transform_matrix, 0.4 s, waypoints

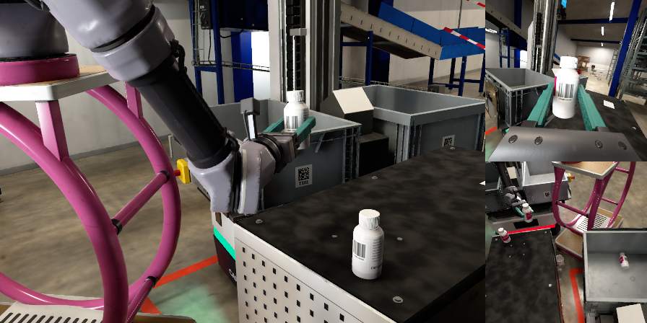R 722 -45 898, 32 94 12, 94 -33 7, 44. Camera 755 -798 1073, -17 93 -31, 98 17 -5
matrix: -0.109 0.941 0.319 0.722 -0.094 -0.329 0.940 -0.045 0.990 0.072 0.124 0.898; gripper: 0.044

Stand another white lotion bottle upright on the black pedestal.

matrix: -0.127 0.768 0.628 0.759 -0.137 -0.641 0.756 -0.114 0.982 0.010 0.187 0.859; gripper: 0.038
